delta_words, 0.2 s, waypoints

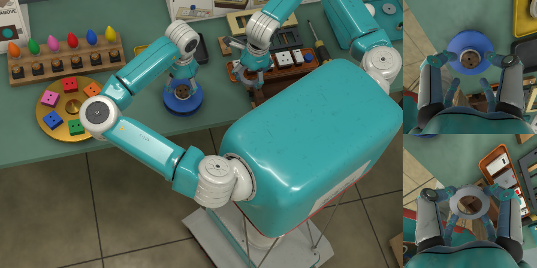R 204 1207 792, 0 100 0, 93 0 36, 66, tips 0 -39 122, 39 0 122, 0 40 122, -40 0 122. L 2 1226 767, 1 100 -1, -65 1 76, 66, tips 0 41 123, 38 0 123, 0 -38 123, -38 0 124. Base. Camera 1331, 4 90 44, 100 -5 0

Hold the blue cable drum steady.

R right 7 tipaway 0 close 15t500534486i455497477m500454477r546497477 L right 4 down 1 away 2 tipaway 0 close 29t500485496i476500492m500524492r525500492 B500500500
